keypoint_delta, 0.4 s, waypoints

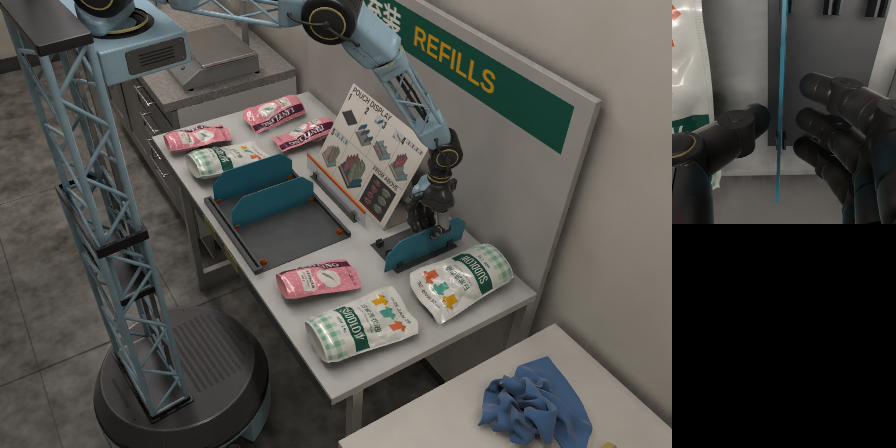R 265 1184 1347, -4 100 5, -50 -6 86, 20, tips 0 -23 176, 30 20 178, 0 20 178, -30 21 178. Camera 1301, 0 66 75, 100 0 0

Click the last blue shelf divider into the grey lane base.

R500513500499499503504499495t500500500i500500500m500500500r500500500
